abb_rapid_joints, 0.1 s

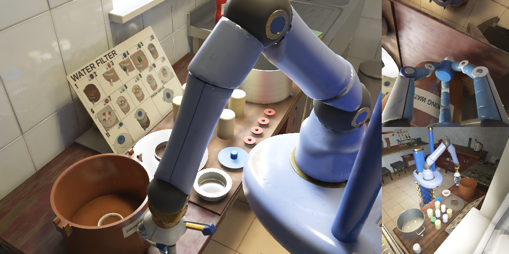R joints -70 40 3 117 -39 32 13, 251 350 80, 27 -14 -95, -5 99 -16, 30, tips 0 -23 146, 20 11 146, -20 12 146. Torso joints 585. Base. Camera -144 671 805, 54 -57 -62, -73 -68 -1
MoveAbsJ [-70.1,39.5,2.7,117.2,-38.6,32.2,12.6], vmax, fine, tool0;
g_MoveTo 30.3;
Set_thumb [0.0,-23.1,146.4];
Set_index [20.3,10.9,146.0];
Set_middle [-20.2,11.8,146.3];
Set_torso [585.1];
Set_base [0.0,0.0,0.0];

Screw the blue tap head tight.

MoveAbsJ [-70.0,39.5,2.7,117.3,-38.7,32.1,12.5], vmax, fine, tool0;
g_MoveTo 28.9;
Set_thumb [0.0,-24.1,146.4];
Set_index [21.3,11.0,146.1];
Set_middle [-21.3,11.8,146.3];
Set_base [0.0,0.2,0.0];
